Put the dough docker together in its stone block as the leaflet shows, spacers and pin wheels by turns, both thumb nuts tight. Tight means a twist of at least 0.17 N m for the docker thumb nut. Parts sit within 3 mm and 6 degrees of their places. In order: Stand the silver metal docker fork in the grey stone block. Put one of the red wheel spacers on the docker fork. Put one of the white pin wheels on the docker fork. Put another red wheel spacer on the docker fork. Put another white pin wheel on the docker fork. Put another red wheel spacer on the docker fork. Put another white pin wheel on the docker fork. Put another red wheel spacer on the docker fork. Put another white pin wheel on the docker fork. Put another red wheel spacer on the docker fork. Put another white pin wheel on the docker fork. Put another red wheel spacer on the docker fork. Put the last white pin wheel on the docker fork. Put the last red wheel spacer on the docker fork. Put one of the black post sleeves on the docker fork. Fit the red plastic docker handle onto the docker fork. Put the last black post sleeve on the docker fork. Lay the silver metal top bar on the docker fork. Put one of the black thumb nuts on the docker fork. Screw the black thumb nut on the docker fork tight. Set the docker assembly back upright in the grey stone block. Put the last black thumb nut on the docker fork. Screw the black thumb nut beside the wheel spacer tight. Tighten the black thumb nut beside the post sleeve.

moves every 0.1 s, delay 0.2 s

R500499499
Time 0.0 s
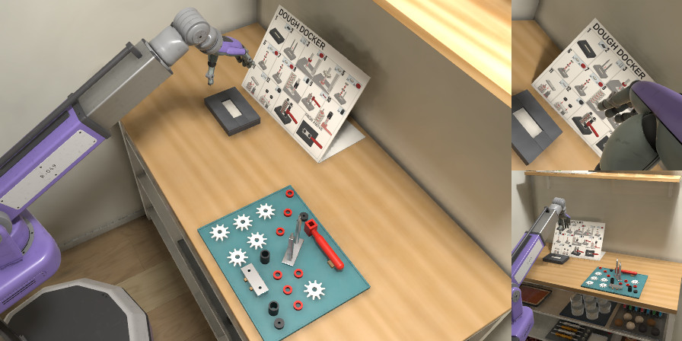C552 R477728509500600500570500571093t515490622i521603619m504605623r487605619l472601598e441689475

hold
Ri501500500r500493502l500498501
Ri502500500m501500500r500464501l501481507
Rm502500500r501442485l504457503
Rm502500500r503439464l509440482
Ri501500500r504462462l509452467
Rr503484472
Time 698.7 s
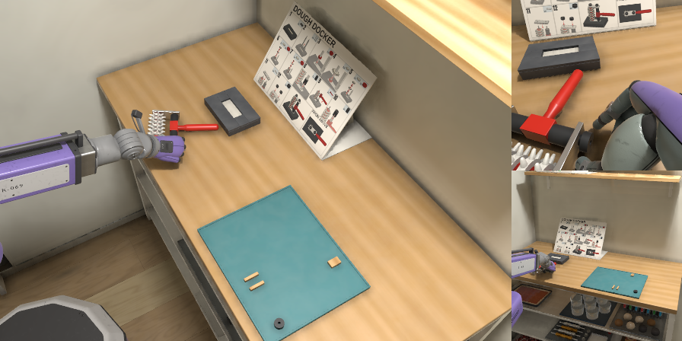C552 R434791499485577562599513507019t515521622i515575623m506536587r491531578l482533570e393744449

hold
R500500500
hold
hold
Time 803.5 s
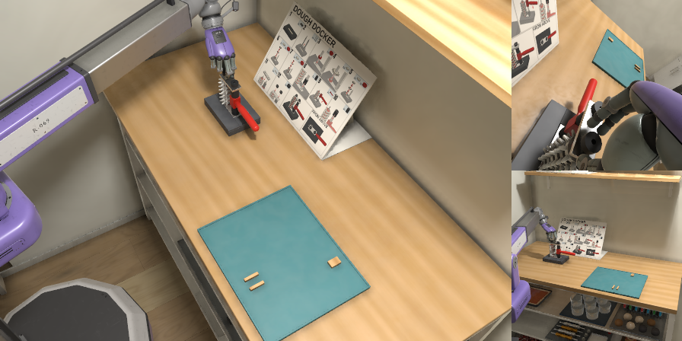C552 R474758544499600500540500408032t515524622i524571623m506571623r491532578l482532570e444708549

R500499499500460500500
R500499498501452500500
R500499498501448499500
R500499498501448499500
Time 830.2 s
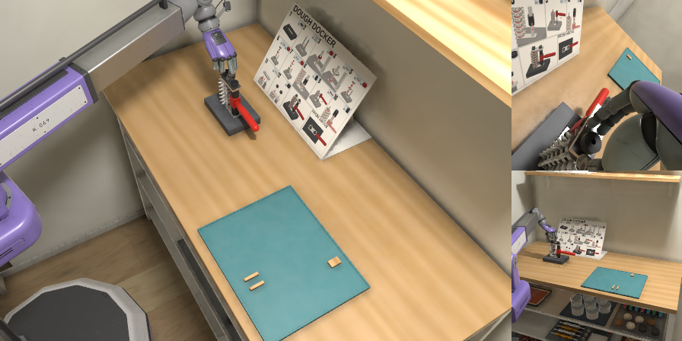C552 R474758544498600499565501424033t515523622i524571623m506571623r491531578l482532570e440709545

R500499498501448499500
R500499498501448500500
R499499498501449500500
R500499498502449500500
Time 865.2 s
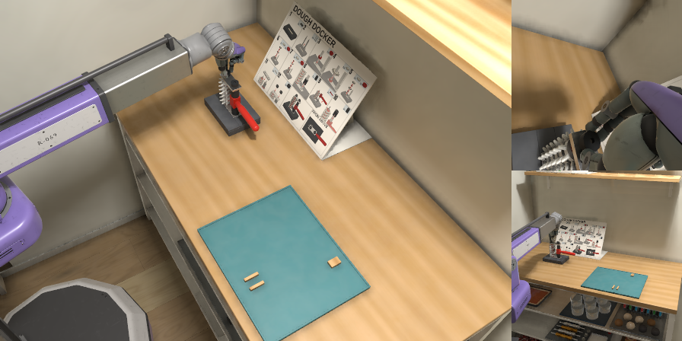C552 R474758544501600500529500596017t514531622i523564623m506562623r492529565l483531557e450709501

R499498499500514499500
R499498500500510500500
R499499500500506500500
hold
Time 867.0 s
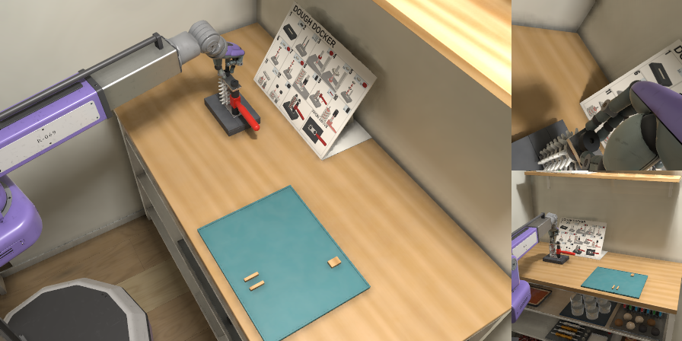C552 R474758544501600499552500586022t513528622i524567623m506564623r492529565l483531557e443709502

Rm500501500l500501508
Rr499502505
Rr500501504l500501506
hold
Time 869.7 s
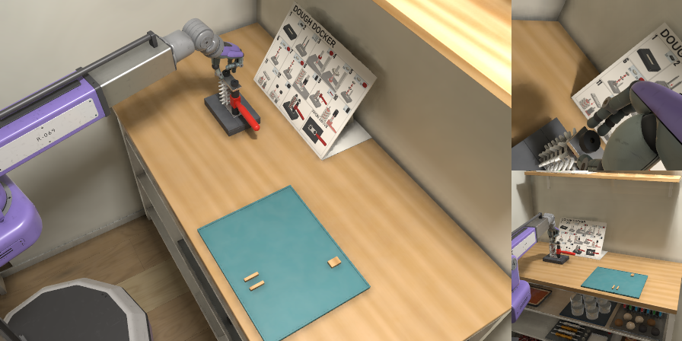C552 R474758544501600499566500575030t515525622i524570623m506570623r492531578l482532570e439709504

Rt500504500i500495500m500495500
Rt500504500i500495499m500495500
Rt500499500i500499500m500495500
Rt501504499i499498500m500498500
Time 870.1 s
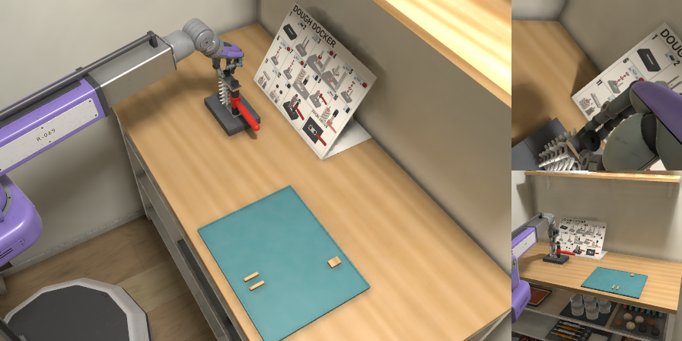C552 R474758544501600499566500575020t515529622i524565623m506564623r492531578l482532570e439709504

Rt502518493i498491498m500493496r500499497l500499498
Rt503528488i498486496m500489494r500499496l501499496
Rt503526489m500488494r500499496
Ri498486496m499488495r500499496l502500496
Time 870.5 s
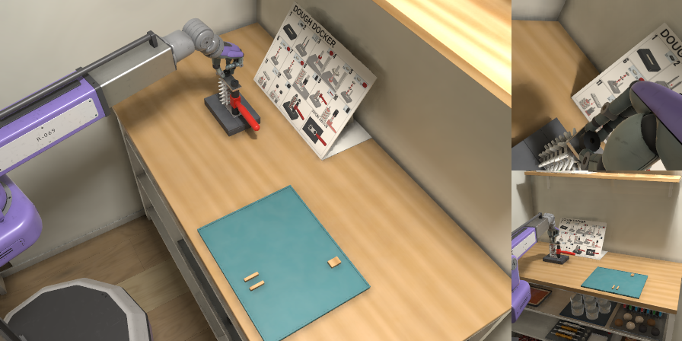C552 R474759544501600499566500575017t515531622i524563623m506562623r492531577l482532569e439709504

Rt503524490r500499496l502500496
Rr500499496
Rr500499496l501499496
Rr500499496l500499496
hold
Rr500499496l500500498
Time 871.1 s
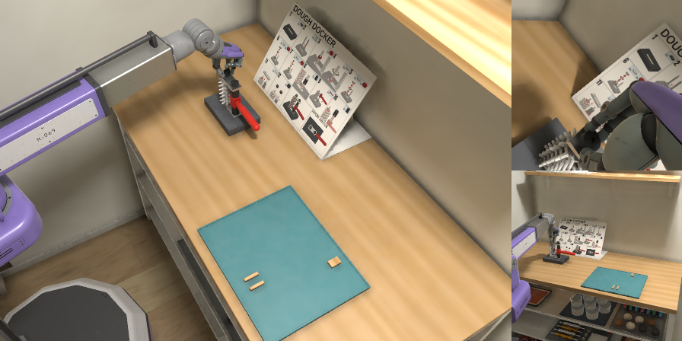C552 R474759544501600499566500575016t515531622i524563623m505561622r492529571l484531562e439709504

hold
R500498499500501500500r500500496l500501498
R500499499500506500500
R499500499500513500500
R499500499500514499500
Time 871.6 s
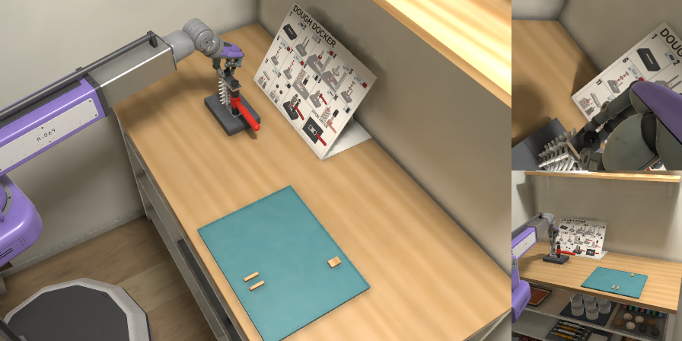C552 R474759544500600499567500574016t515531622i524563623m505561622r492528566l483531557e439709504

R500499499500511499500r500501498
R500499499500507500500
R500499499500505500500t506526489i497486496m500487494
Rt507529487i496484495m500485493
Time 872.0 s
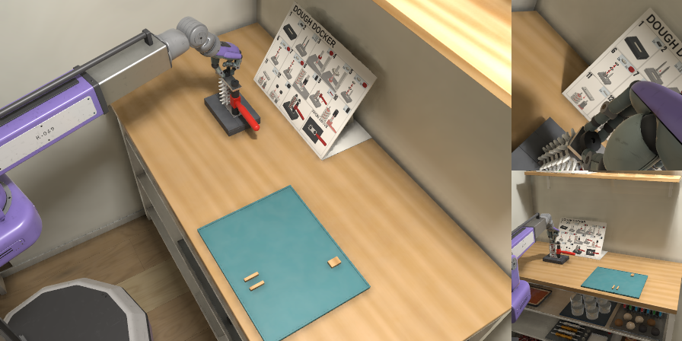C552 R474759544501600499578500562015t512532621i525562623m505562623r492529564l483531556e436710507

Rt508532485i496482495m500483492
Rt509533483m499483491
hold
hold
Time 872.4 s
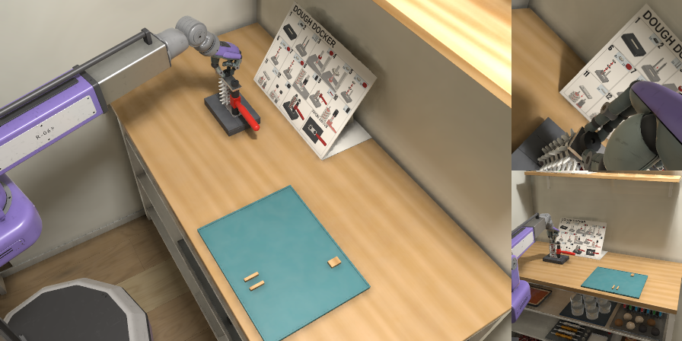C552 R474759544501600499580500560015t512531621i524562623m506562623r492529564l483531556e435710508

hold
Rt510533483i497482494m502486493
hold
hold
Ri495480493m501485493
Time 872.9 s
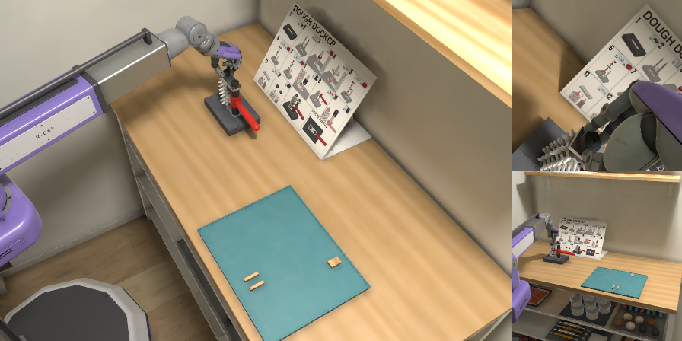C552 R474759544501600499580500560013t512532621i525562623m503560622r492529564l483531556e435710508

hold
hold
hold
hold
hold
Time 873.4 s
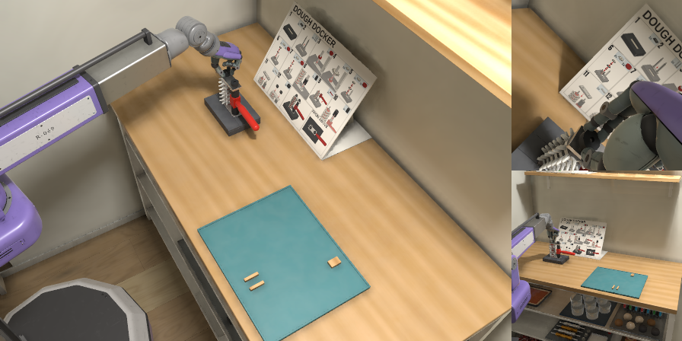C552 R474759544501600499580500560014t514532621i526562623m506561622r492529564l483531556e435710507

hold
R500500498500508500500
R501500498500514500500
R500500498500513500500t510533483
R500500499500509500500
R500500499500505500500
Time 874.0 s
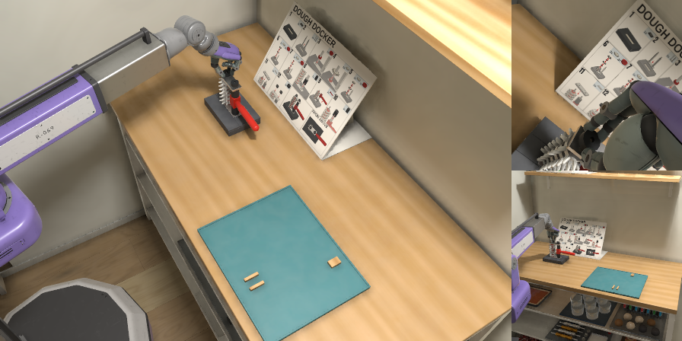C552 R474759544501600499585500552014t513532621i526562623m506561622r492529564l483531556e434710509

hold
hold
hold
hold
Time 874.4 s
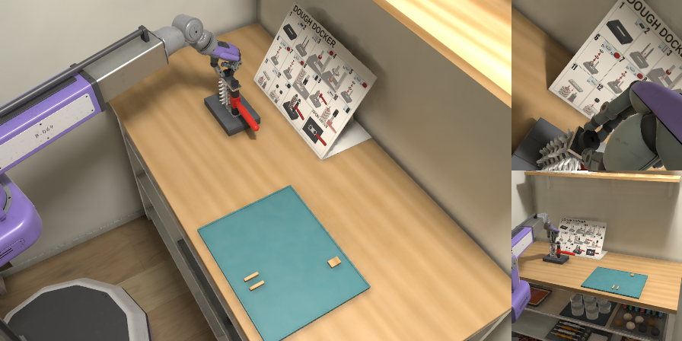C552 R474759544501600499589500545014t513532621i525562623m507560622r492529564l483531556e433710510

Rt512533483i495479493
hold
hold
hold
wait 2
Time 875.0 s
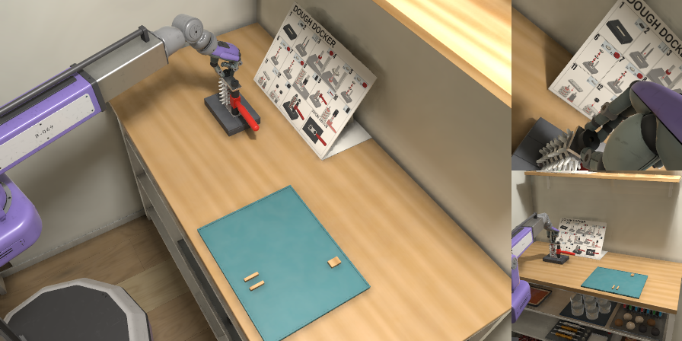C552 R474759544501600499589500545014t514532621i524563623m507560622r492529564l483531556e433710510

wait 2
R500501499500508500500
R500501499500514500500
R499501499500513500500
R500501500500508500500
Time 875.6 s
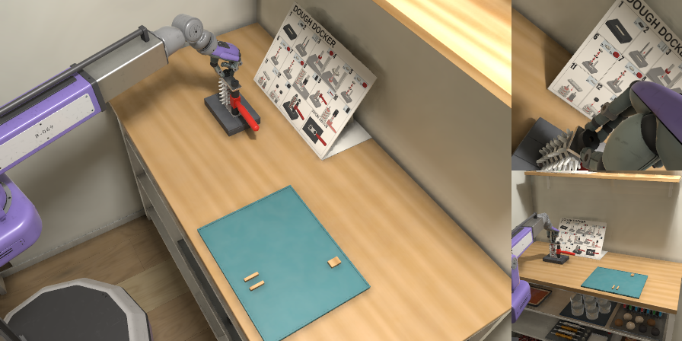C552 R474759544501600499591500542014t515532621i524563623m507560622r492529564l483531556e432710511

R500500500500504500500
R500501499500503500500
hold
hold
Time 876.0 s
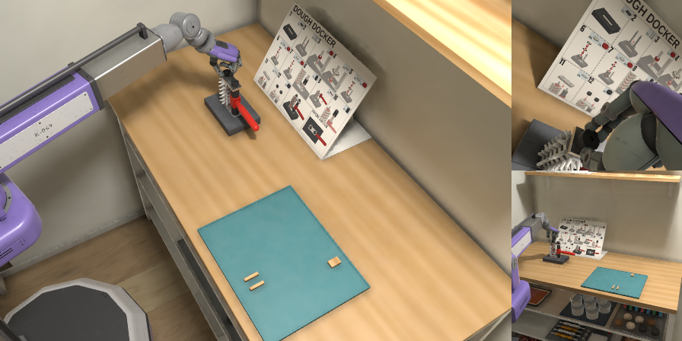C552 R474759544500600499595500530014t515532621i524563623m507560622r492529564l483531556e431710514

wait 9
Rt511533483i496477492m498486493
hold
R500500499500498500500
R500499499500491500500m501489495
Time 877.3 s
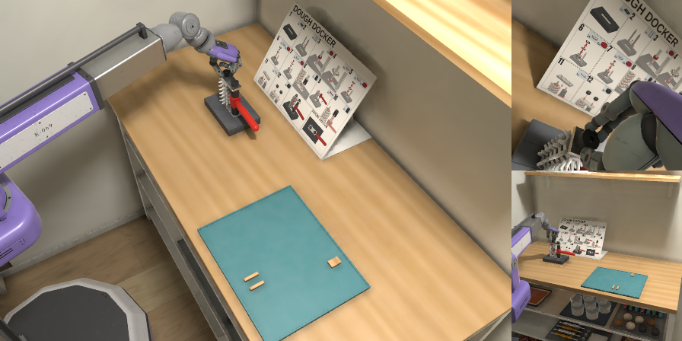C552 R474759544501600499596500529014t515532621i524563623m506559622r492529564l483531556e431710514

R500499499500487500500
R500499499500488500500
R500500500500492500500
R500500500500494500500t506533483m500491496
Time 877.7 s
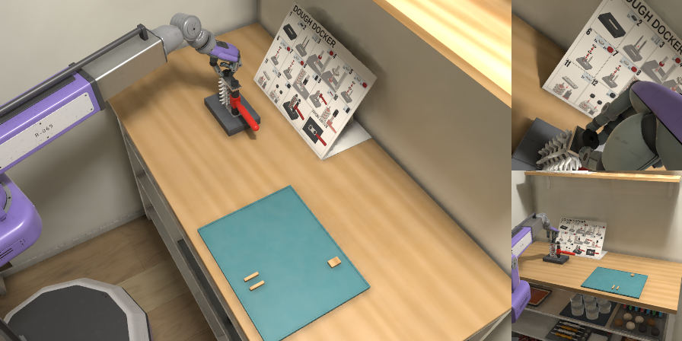C552 R474759543501600499592500539014t517532621i522564623m505558621r492529564l483531556e432710512

hold
hold
R500500499500500500500t504533483
hold
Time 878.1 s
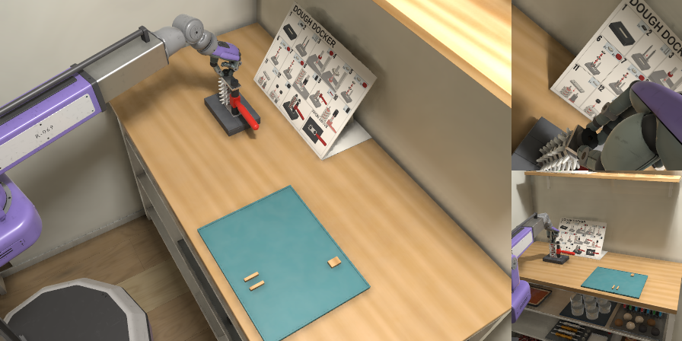C552 R474759544501600499588500548014t519532622i522564623m506557621r492529564l483531556e433710510

hold
Rt502521492i499485496m500495498
Rt500504499i500498500m500499500r500500499
Rt500499500i500501500m500501500r500500499
R500500499r499500500
Rt501500500i499500500r499500500
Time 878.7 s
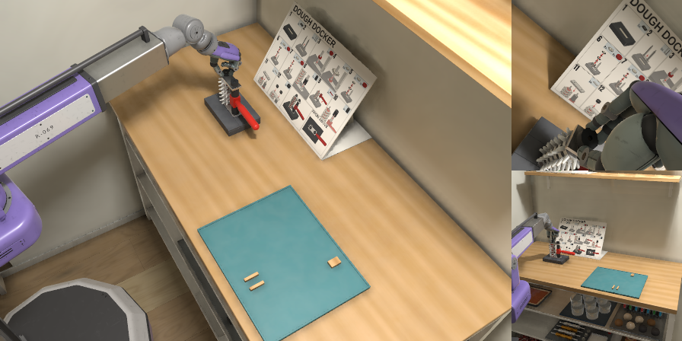C552 R474759544501600499588500548015t518531622i523565623m506558622r492529564l483531556e433710510

Rt501500500i499501500m500501500r500500499
Rt501497499i499505500m500505500r501500500
R500499499t499493499i500508499m500512500r500500504l500499504
Rt497493500i501506500m500515501r500499506l500500509
Rt497497501i502502500m500510501r499501509l500499508
